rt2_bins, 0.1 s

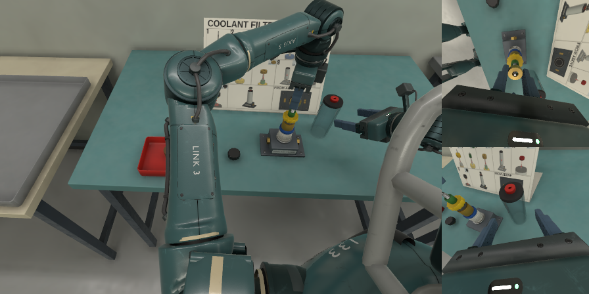R 532 -129 986, 71 43 -56, 53 -85 1, 80. L 527 41 1049, 0 0 -100, 95 -31 0, 29. Base. Camera 34 207 1483, 60 4 -80, 6 -100 0

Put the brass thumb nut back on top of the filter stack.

0 128 128 128 128 128 128 70 128 128 124 128 128 128 211 128 128 128
